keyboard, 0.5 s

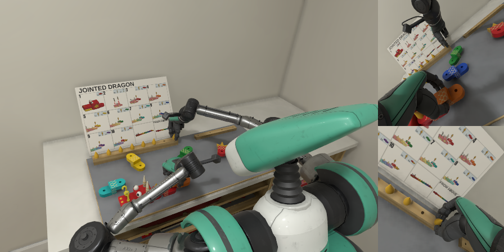R -29 669 980, -1 100 -1, -46 0 89, 14, tips 15 31 124, 24 61 126, 6 60 126, -10 40 66, -21 39 60. L -7 674 702, -7 99 13, 45 14 -88, 33, tips 14 -22 124, 23 -70 126, 6 -70 125, -10 -43 56, -22 -42 51. Base. Camera 726, 3 53 85, 100 -6 0

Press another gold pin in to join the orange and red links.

R> x14 thumb 1 14 -4 index -1 -6 -3 middle 0 -6 -3 ring 0 0 -3 little 1 0 -3 L> d1 f11 s4 x15
